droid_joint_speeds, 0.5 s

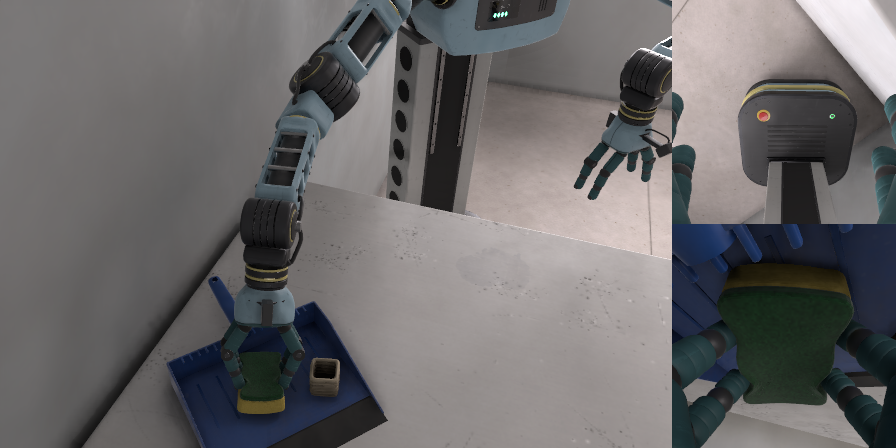R joints 41 55 -18 35 -126 55 72, 519 -707 41, 39 -27 -88, 32 94 -15, 46, tips 19 -29 132, 19 32 131, -19 32 132, -19 -30 132. L joints 77 28 -92 106 -103 86 -12, 410 51 82, 0 0 -100, 0 -100 0, 112, tips 19 66 131, 19 -66 131, -19 -66 131, -19 66 131. Torso joints 604. Camera 1074 -856 789, -69 33 -64, 43 90 0

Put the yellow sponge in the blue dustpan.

[0.00, 0.00, 0.00, 0.00, 0.00, 0.00, 0.00, 0.33, 0.000, -0.040, 0.000, 0.000, 0.040, 0.000, 0.000, 0.037, -0.001, 0.000, -0.037, 0.001, 0.00, 0.00, 0.00, 0.00, 0.00, 0.00, 0.00, 0.00, 0.000, 0.000, 0.000, 0.000, 0.000, 0.000, 0.000, 0.000, 0.000, 0.000, 0.000, 0.000, 0.000]
